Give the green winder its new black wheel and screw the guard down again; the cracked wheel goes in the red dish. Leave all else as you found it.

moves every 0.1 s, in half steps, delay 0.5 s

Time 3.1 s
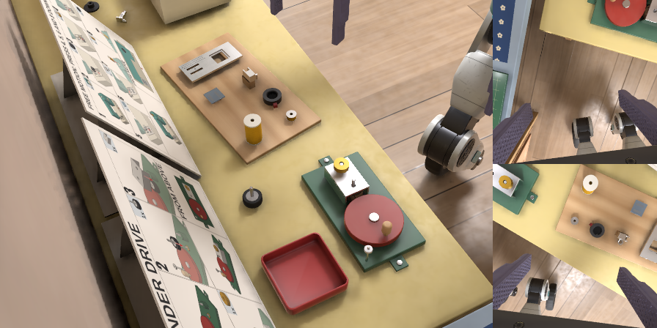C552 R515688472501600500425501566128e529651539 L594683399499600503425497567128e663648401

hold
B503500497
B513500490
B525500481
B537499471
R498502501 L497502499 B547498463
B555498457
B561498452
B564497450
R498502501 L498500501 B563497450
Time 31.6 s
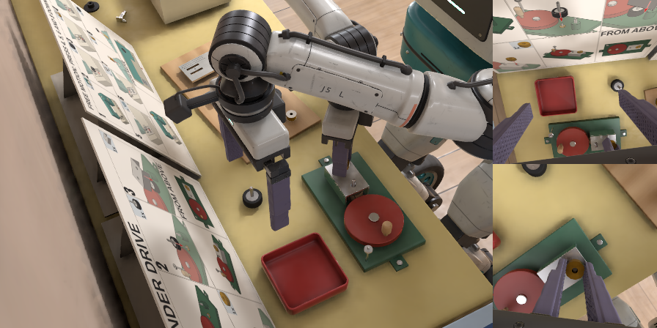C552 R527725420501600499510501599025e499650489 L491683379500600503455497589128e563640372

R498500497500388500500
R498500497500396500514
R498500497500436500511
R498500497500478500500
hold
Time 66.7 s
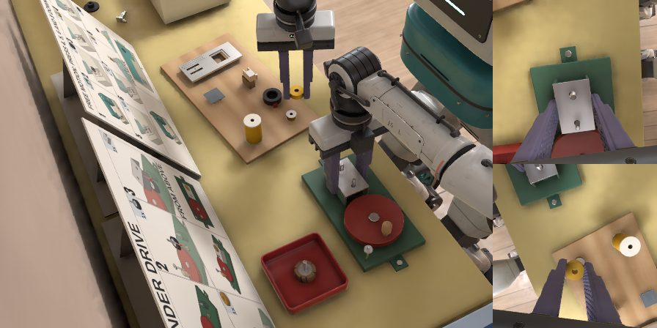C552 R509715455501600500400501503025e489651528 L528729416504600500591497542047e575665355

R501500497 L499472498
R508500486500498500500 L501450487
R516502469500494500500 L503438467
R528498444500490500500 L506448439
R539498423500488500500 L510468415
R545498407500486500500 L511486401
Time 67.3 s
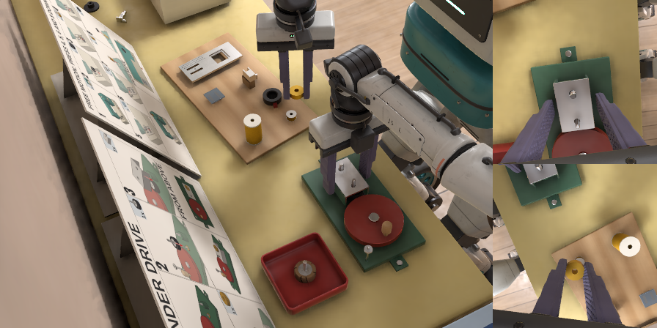C552 R509715455501600500400501503025e489651528 L528726416504600500591497542062e576662355

R548498403498484501500 L511494398
R548500408498484501500e533492406 L512500400e566500473
R545504417498486501500 L512500403e564496478
R529516441497492499500 L512498407
R515524467497496499500 L510496415
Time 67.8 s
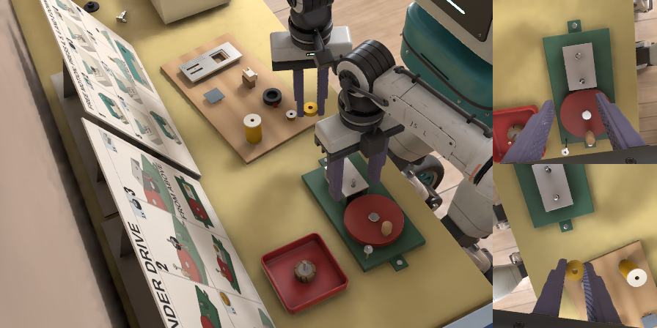C552 R518715438501600502400501494025e492650508 L530715398503600500591497542062e588659348

R504522488 L508496438
R501518497 L506500461
R500510500 L503500482
hold
R500500500
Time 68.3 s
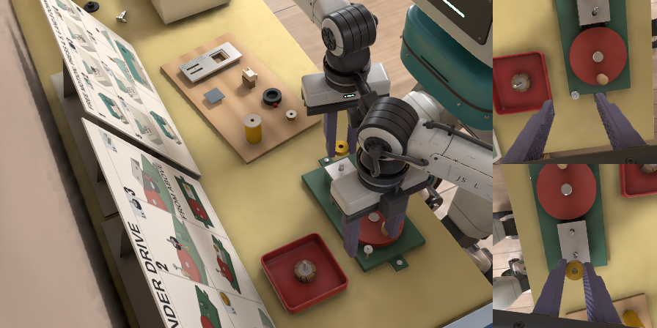C552 R527718420501600501401501483025e499652490 L534714373504600501591496542062e603659343

hold
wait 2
R499506498
R498512497
R499516498
R500518500
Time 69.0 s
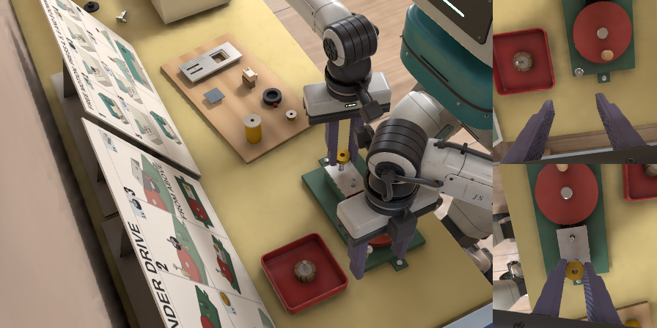C552 R527720419501600501401501483025e499653489 L534714367504600500591497542062e606659343

R500516500
R499514498
hold
hold
hold
R497506499500546500500 L499500498
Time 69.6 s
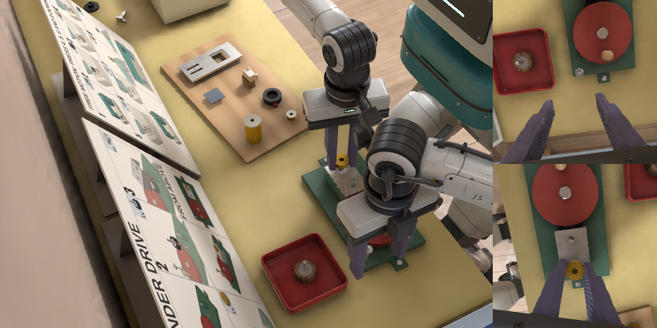C552 R527724419501600501401501483025e499655489 L534714367504600500591497542062e606659343

R499506498500592500500
R499506498500608500500
R500506500500610500500
R500506500500612500500
R500506500500612500500
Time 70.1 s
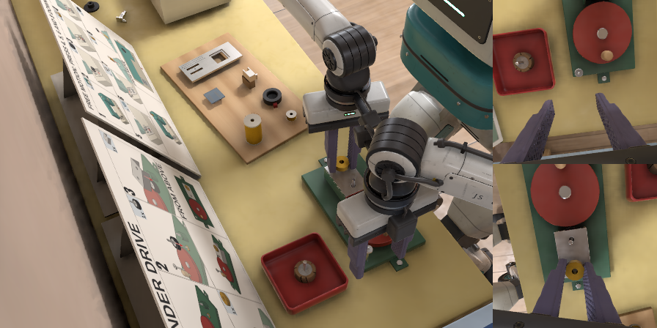C552 R527724419501600501401501487025e499655489 L534714367504600500591497542062e606659343

R500506500500610500500
R500506500500610500500e500486504
R501506502500610500500
R501506502500612500500
R501506502500612500500
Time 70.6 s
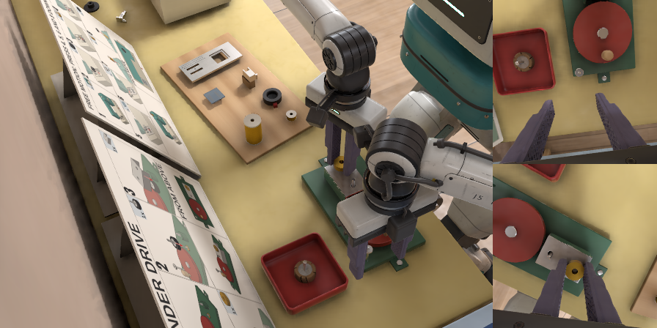C552 R527725419501600500437501577025e499654489 L534714367504600500591497542062e606659343

R501506502500610500500
R501506502500610500500
R501506502500612500500
R503504501500612500500e507482496
R503504501500610500500
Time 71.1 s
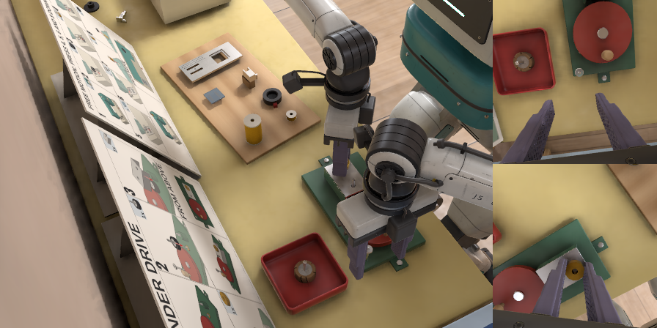C552 R527725420500600499543501590025e499650489 L534714367504600500591497542062e606659343

R502504499500610500500
R502504499500612500500
R502504499500612500500
R502504499500610500500
R501504497500610500500
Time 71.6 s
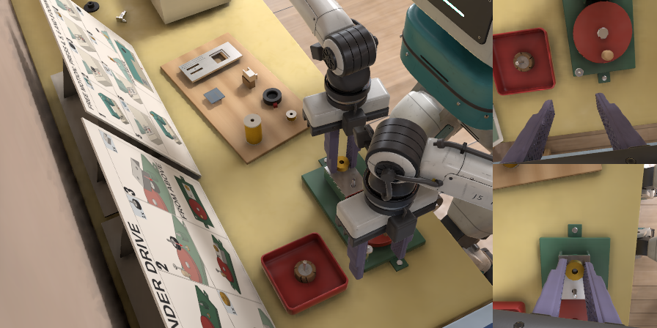C552 R528725420499600499598501519025e500647489 L534714367504600500591497542062e606659343

R501504497500612500500e511476495
R501504497500612500500
R501504497500610500500
R501502497500610500500
R501502497500612500500
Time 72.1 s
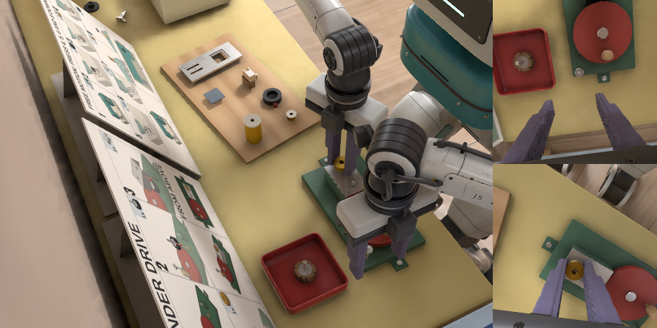C552 R528725420499600500559501420025e502641489 L534714367504600500591497542062e606659343

R501502497500612500500
R499502498500604500515
R499502498500564500511
R499502498500522500500
R499502498500504500500
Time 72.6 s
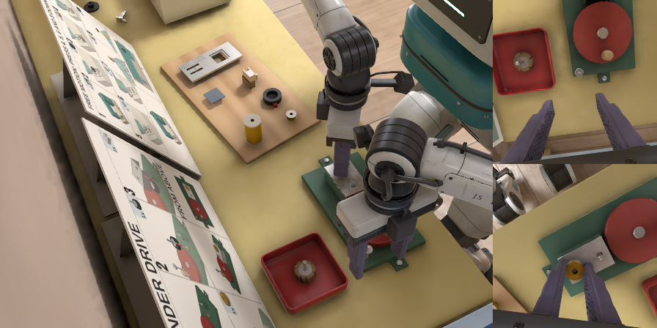C552 R528725419500600501461501408025e505635488 L534714367504600500591497542062e606659343

R500500500500492500500
R500500500500454500500
R500500500500412500500
R500500500500392500500
R500500500500388500500
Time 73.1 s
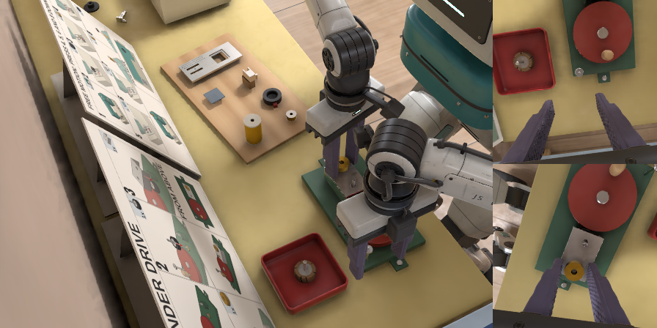C552 R528725418500600501422501438036e507632487 L534714367504600500591497542062e606659343

R500500500500388500500
R500500500500390500500
R500500500500390500500
R501500502500388500500
R501500502500388500500
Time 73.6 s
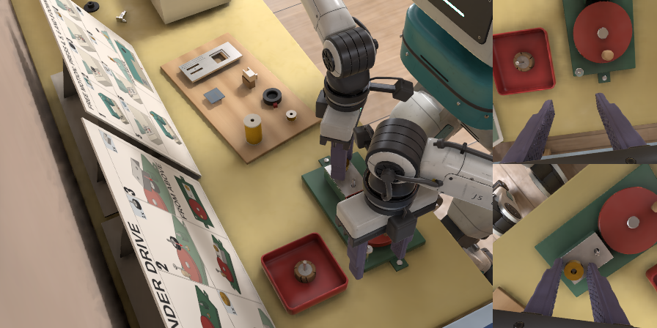C552 R528725419500600501476501403036e505636488 L534714367504600500591497542062e606659343

R500500500500390500500e495512503
R500502500500390500500
R502500499500388500500
R500500500500388500500
R500500500500388500500
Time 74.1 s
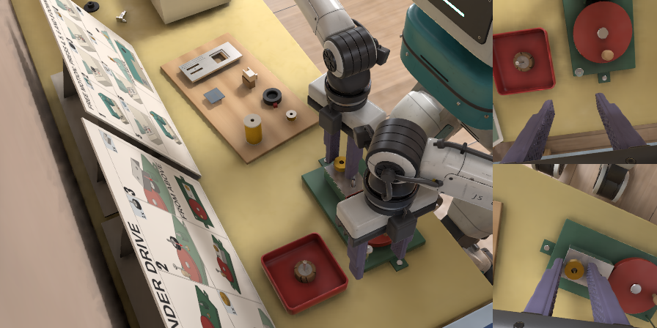C552 R528725420499600500579501439036e502643488 L534714367504600500591497542062e606659343

R500500500499390498500
R500500500500390500500
R499500498500388500500
R500500500500388500500
R500500500500390500500
